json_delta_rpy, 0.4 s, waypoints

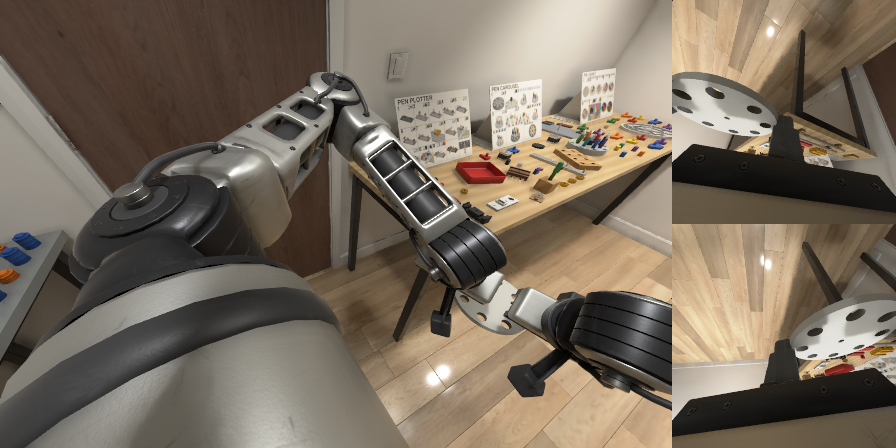R 447 35 904, 54 14 -83, -26 96 0, 0. L 407 169 904, 53 16 -83, -28 96 1, 0. Base. Head 58 42. Camera 84 71 1272, 39 63 -67, 85 -53 0

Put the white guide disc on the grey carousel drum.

{"right": {"position": {"x": -1.8, "y": 2.1, "z": 0.5}, "rotation": {"roll": 0.4, "pitch": 0.0, "yaw": 0.4}}, "left": {"position": {"x": 1.1, "y": -2.0, "z": 0.6}, "rotation": {"roll": -0.3, "pitch": -0.2, "yaw": -0.3}}, "base": {"forward": 17.6, "left": 0.0, "turn_left": -0.4}, "head": {"pan": -0.1, "tilt": 0.0}}
